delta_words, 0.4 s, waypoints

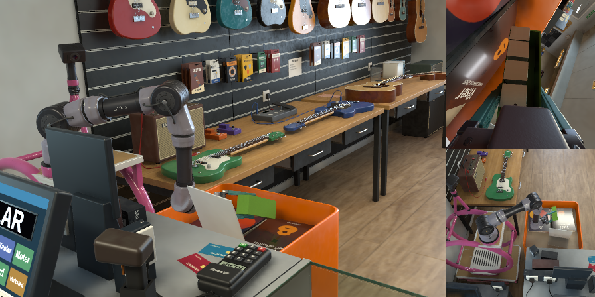R 65 682 1674, 99 10 -9, 13 -89 44, 68. Camera 1540, -1 27 96, 100 6 0

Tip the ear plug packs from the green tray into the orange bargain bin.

R left 7 up 4 away 12 tipnear 12 ccw 8 tipright 10 close 2
